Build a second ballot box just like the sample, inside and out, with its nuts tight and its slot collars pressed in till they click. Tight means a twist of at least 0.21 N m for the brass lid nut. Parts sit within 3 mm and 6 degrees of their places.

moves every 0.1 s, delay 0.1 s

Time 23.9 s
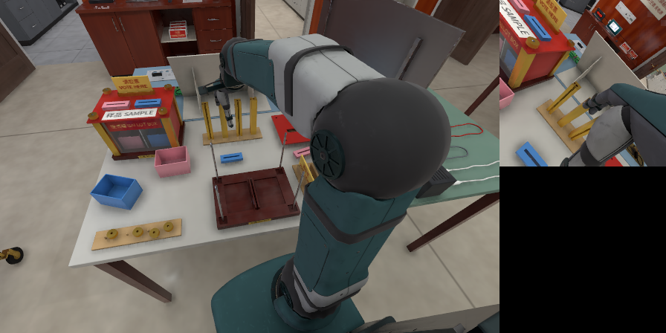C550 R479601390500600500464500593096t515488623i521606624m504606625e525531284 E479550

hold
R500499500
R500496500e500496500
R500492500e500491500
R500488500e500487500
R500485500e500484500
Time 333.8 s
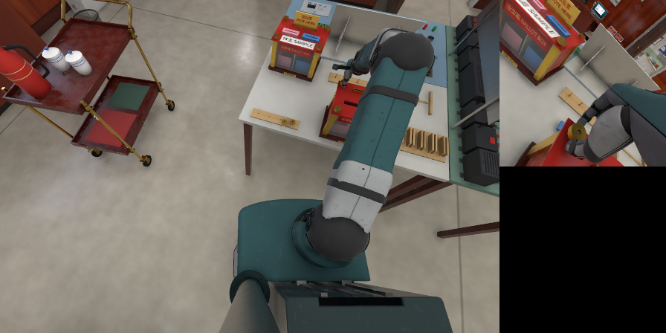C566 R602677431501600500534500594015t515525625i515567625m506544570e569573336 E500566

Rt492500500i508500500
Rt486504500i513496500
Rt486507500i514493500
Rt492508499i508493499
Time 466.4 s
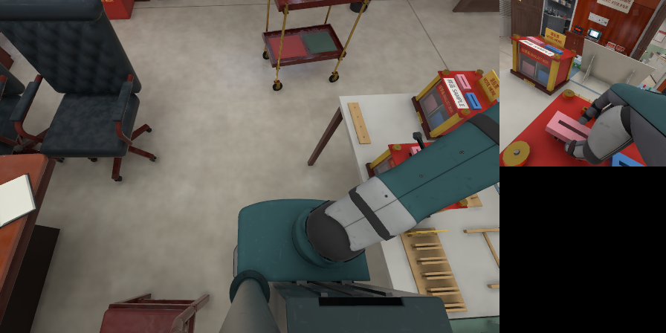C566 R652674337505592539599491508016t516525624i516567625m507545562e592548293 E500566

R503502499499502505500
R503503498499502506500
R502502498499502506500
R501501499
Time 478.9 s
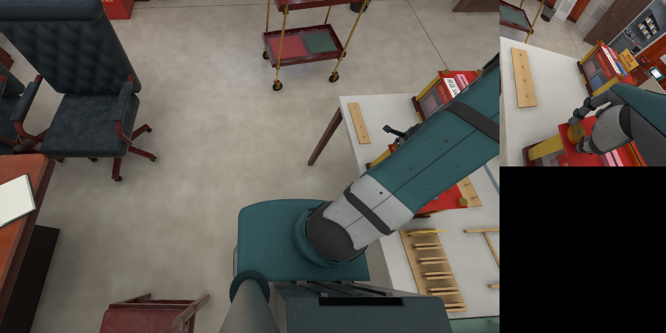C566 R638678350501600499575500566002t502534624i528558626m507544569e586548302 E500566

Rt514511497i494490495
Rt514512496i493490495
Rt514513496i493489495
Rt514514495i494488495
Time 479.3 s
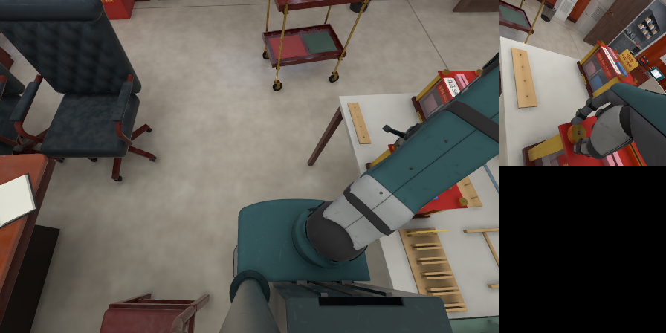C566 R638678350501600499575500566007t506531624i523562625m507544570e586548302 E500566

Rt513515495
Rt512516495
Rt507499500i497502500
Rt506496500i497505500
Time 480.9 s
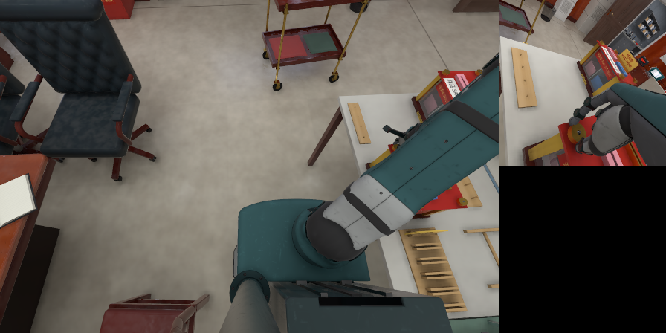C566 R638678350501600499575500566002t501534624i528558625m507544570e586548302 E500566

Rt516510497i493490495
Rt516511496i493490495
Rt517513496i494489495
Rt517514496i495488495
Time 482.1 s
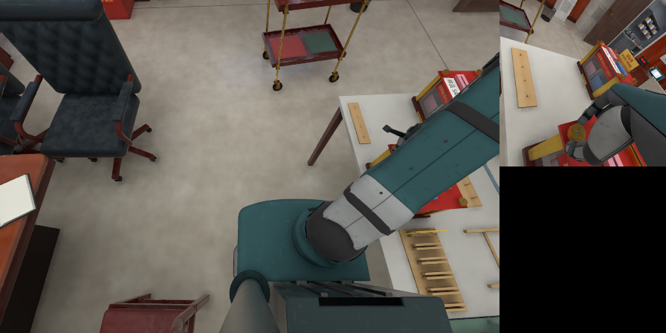C566 R638678350501600499575500566016t511525624i520569625m507544570e586548302 E500566

Rt491509500i509492499
Rt501511500i500490499
Rt509514499i493487497
Rt512514498i492486496
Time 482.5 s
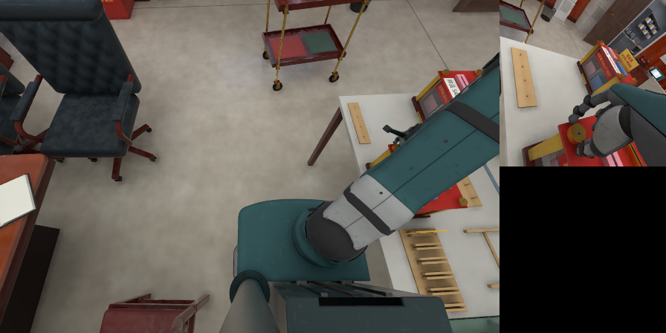C566 R638678350501600499575500566002t500535624i530559625m507544570e586548302 E500566

Rt513509499i494489496
hold
Rt513509497i493489495
Rt514510497
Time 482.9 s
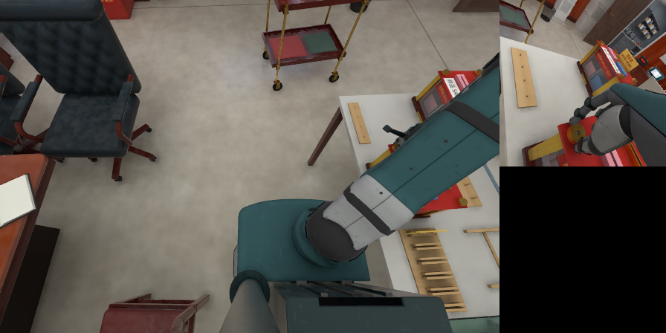C566 R638678350501600499575500566004t503533624i527559625m507544570e586548302 E500566

Rt514512496i493489495
Rt515513496i494488495
Rt515514495i494488495
hold
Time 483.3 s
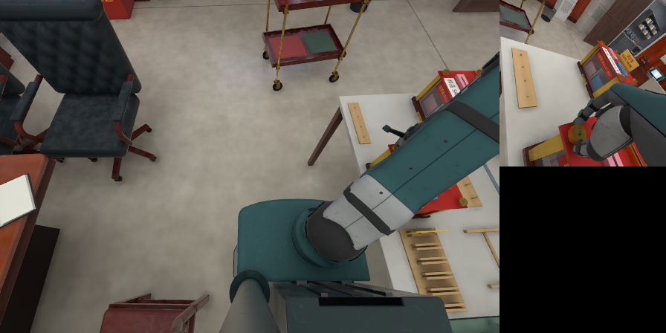C566 R638678351501600499575500566008t505530624i519563625m507544570e586548302 E500566

Rt515516495
R501500498500500500500t511498501i497503500
Rt511495501i497506500
Rt507496500i498505500
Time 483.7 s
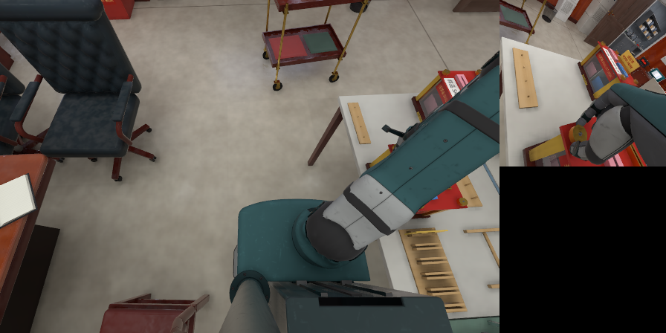C566 R637678351502600499574500567013t513527624i516566626m507544570e586548302 E500566

Rt496497500i505502500
Rt488502500i512498500
Rt484506500i515494500
Rt487509500i511492500
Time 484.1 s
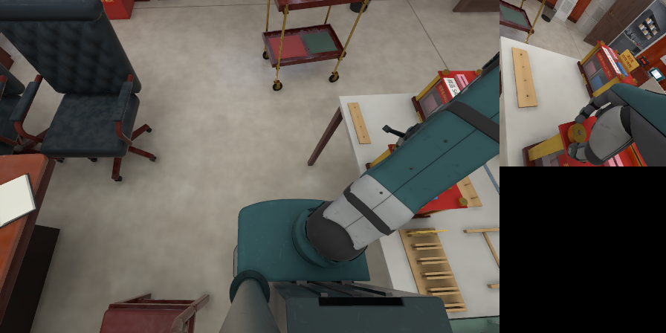C566 R638678350502600499575500566014t504527624i527567626m507544570e586548302 E500566

Rt496510500i503491499
Rt507513499i496488497
Rt512515498i492485496
Rt513509499i493489497
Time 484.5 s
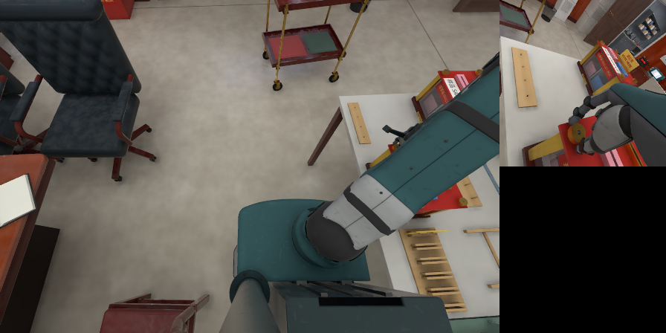C566 R638678350502600499575500566002t501535624i529559625m507544570e586548302 E500566

Rt513509499i494489496
Rt513510498i494489495
Rt513511497i494489495
Rt514512496i493489495
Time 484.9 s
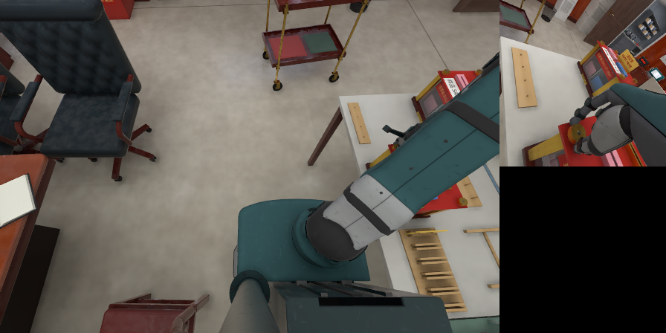C566 R638678350502600499575500567005t504533625i526560625m507544570e586548302 E500566

Rt514512496i493489495
Rt515514495i494488495
Ri495487495
hold
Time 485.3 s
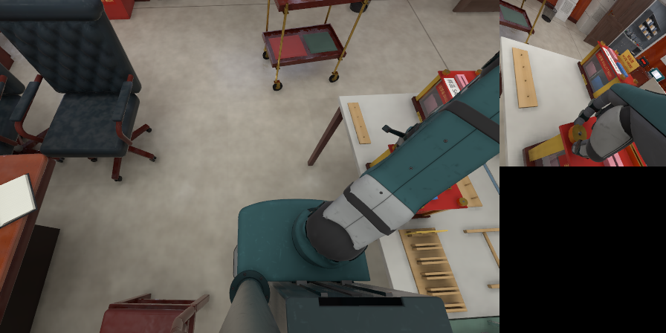C566 R638678351502600499574500567009t506530624i518563625m507544570e586548302 E500566

R501499498t510499500i496502500
Rt511496500i498505500
Rt509496500i498506500
Rt499497500i503503500
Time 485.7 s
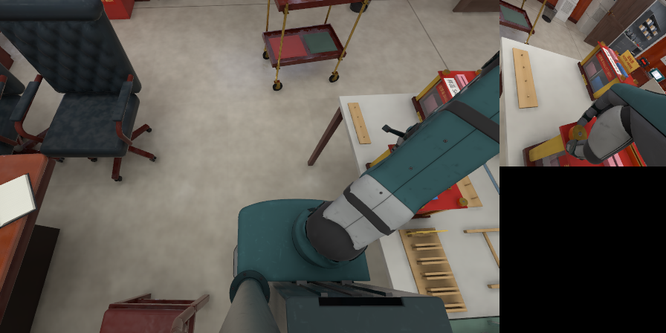C566 R638678351502600499575500567016t516526624i515568625m507544570e586548302 E500566

Rt490500500i509500500
Rt484505500i514495500
Rt485508500i514492500
Rt493509500i507492499
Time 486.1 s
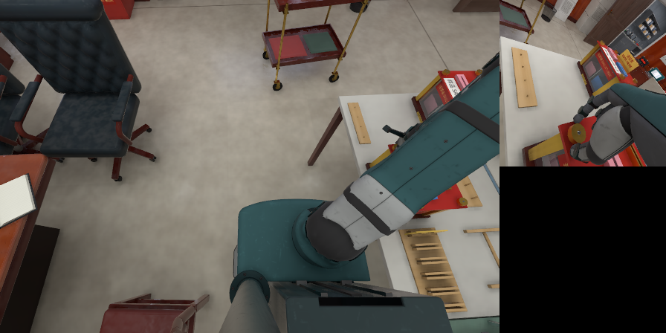C566 R638678350502600499575500566011t501528624i529565626m507544570e586548302 E500566

Rt503511500i498489498
Rt510514498i492486496
Rt512514498i493486496
Rt513509499i494489497
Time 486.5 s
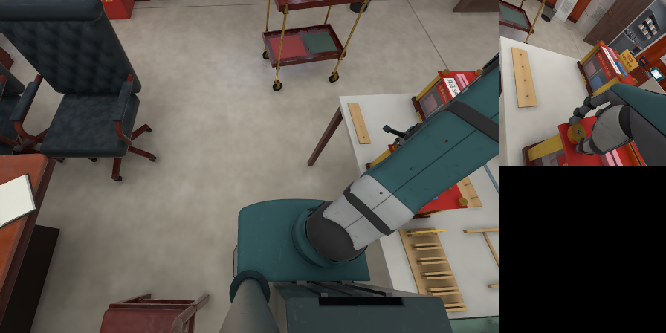C566 R638678350502600499575500566002t502534624i529559625m507544570e586548302 E500566

Ri494489496
Rt513510497i493489495
Rt513511496i493489494
Rt514512496i493489495
Rt514513496i494488495
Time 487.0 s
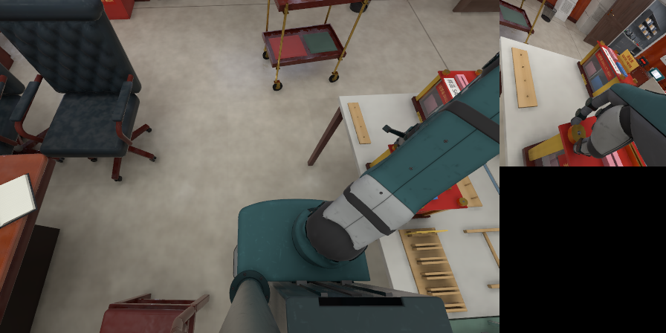C566 R638678350502600499575500567006t504532624i524561625m507544570e586548302 E500566

Rt514514495i495487495
Rt515515495
hold
Rt510498500i497504500
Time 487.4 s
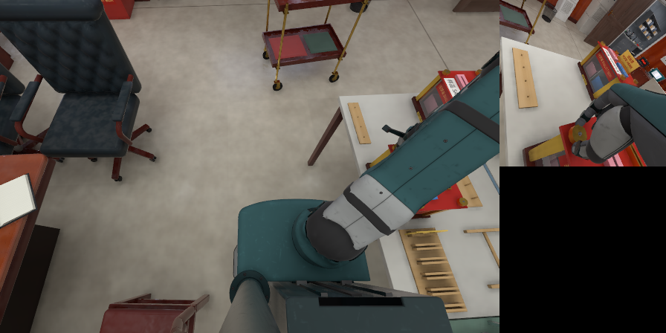C566 R638678351502600499574500567010t506529623i517563625m507544570e586548302 E500566

Rt510495500i497506500
Rt506496500i499505500
Rt494498500i506502500
Rt487503500i513497500
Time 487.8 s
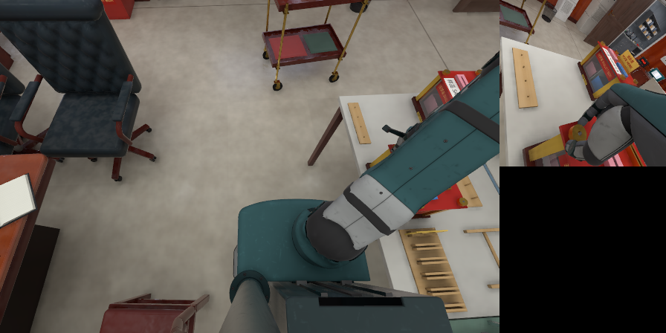C566 R638678350502600499575500567017t515525624i515569625m507544570e586548302 E500566

Rt484507500i515493500
Rt489509500i510492499
Rt499510500i502491499
Rt508513499i495487497
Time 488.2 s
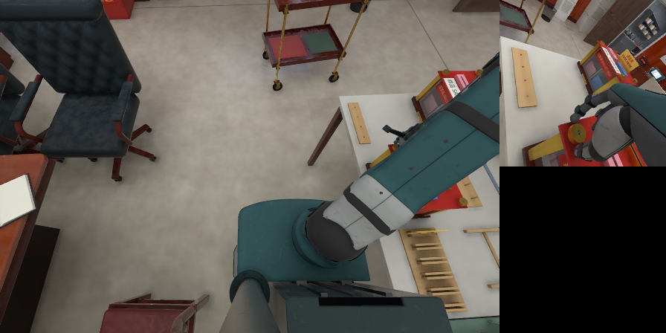C566 R638678350502600499575500566006t499532624i531562625m507544570e586548302 E500566

Rt512514498i492485496
Rt513509499i493489496
Rt513509499
Rt513510498i493489495
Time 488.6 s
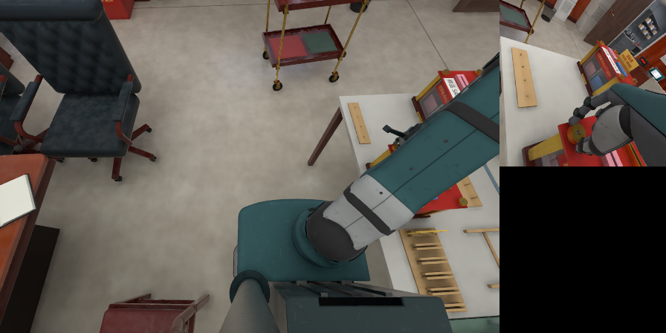C566 R638678350502600499575500566003t502534624i528559625m507544570e586548302 E500566

Rt513511497i493489495
Rt514512496i493489495
Ri494488495
Rt514514495i494488495
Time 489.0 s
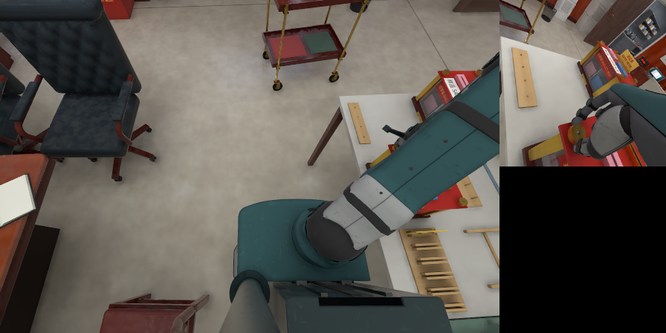C566 R638678350502600499575500567007t505531624i523562625m507544570e586548302 E500566

Rt514515495
hold
Rt510498500i497502500
Rt510495500i497505500
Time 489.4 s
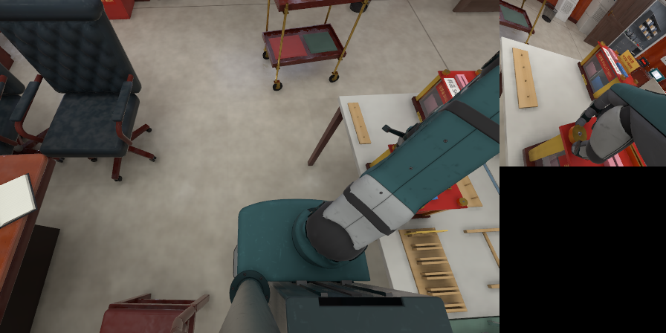C566 R637678351502600499574500567010t506529623i517564625m507544570e586548302 E500566

Ri498505500
Rt497497500i503503500
Rt489501500i510499500
Rt484505500i515495500
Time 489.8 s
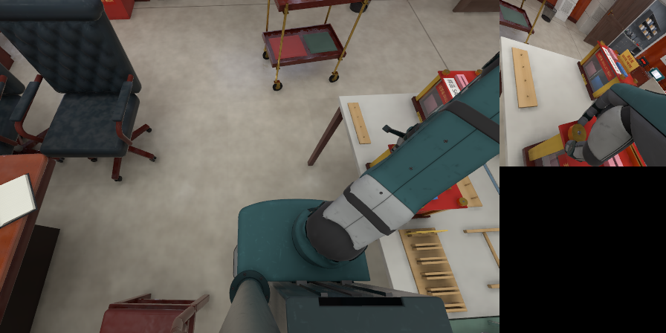C566 R638678350502600499575500567017t513524624i517569625m507544570e586548302 E500566

Rt486508500i513492500
Rt495509500i506491499
Rt505512500i497488498
Rt511515499i492486496
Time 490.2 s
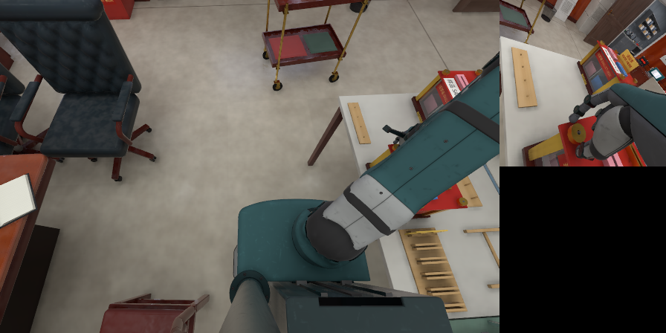C566 R638678350502600499575500566004t499533624i531560625m507544570e586548302 E500566

Rt514510499
hold
Ri494489496
Rt512511497i493489495
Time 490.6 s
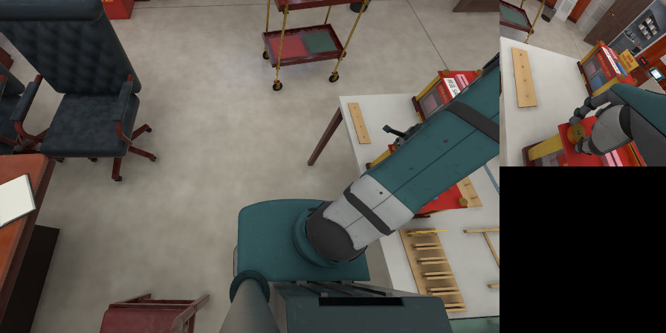C566 R638678350502600499575500566003t503533625i528559625m507544570e586548302 E500566

Rt513511496i492489495
Rt514512496
Rt514513495i494488495
Rt514515495
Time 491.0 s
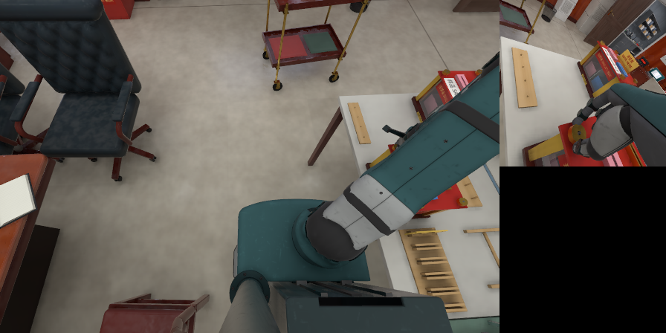C566 R638678350502600499575500567007t505531624i522562625m507544570e586548302 E500566

Rt514515495i497486495
Rt510499501i496502500
Rt510497501i497504500
Rt509496500i498505500
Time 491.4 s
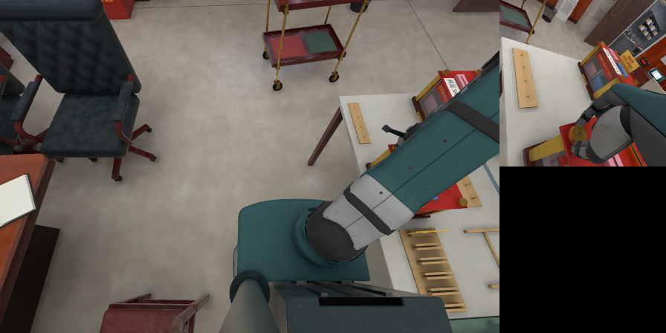C566 R637678351502600499574500567013t511527624i516566626m507544570e586548302 E500566

Rt500497500i501503500
Rt492499500i508501500
Rt485503500i513496500
Rt484507500i514493500
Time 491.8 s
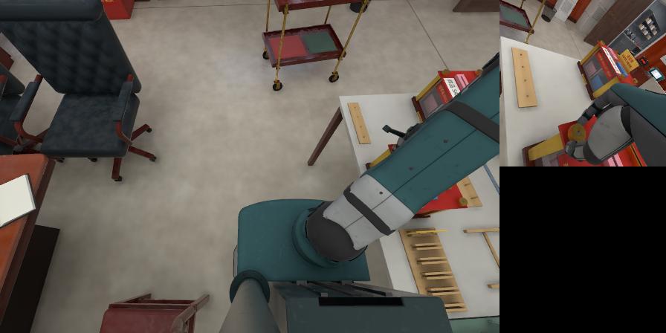C566 R638678350502600499575500566017t511525624i520569626m507544570e586548302 E500566

Rt491509499i509492499
Rt501511499i500490498
Rt510514498i494486496
Rt512514498i492486495
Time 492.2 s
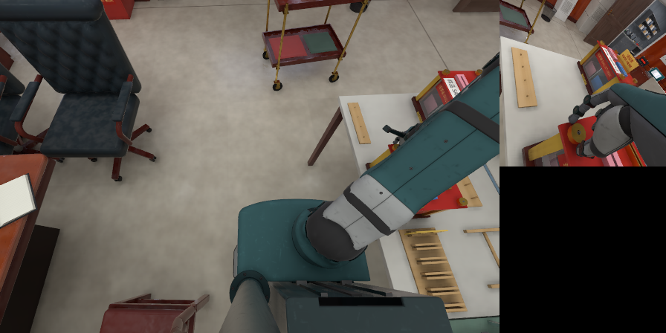C566 R638678350502600499575500566002t500534624i530559625m507544570e586548302 E500566

Rt513509500i494489497
Rt513509499i494489496
Rt513510498i493489496
Rt513511497i492489495
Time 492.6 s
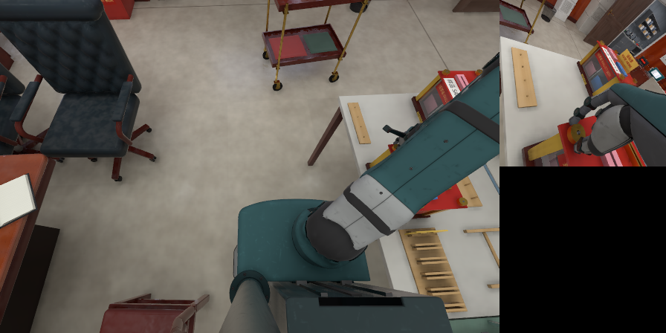C566 R638678350502600499575500566004t504533625i528559625m507544570e586548302 E500566

Rt513512496i492489495
Rt514513495
Rt515514495i495487495
hold
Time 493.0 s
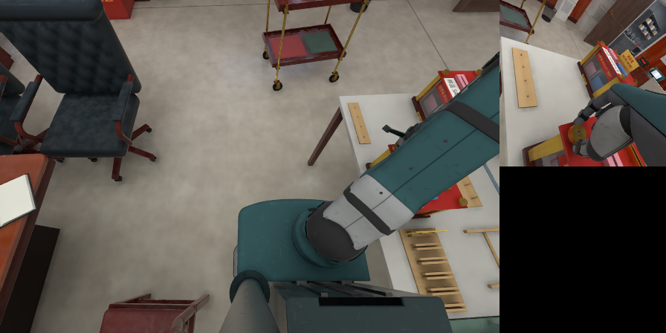C566 R638678351502600499574500567008t506530624i520563625m507544570e586548302 E500566

hold
Rt510498500i497503500
Rt510495500i497506500
Rt507496500i498506500
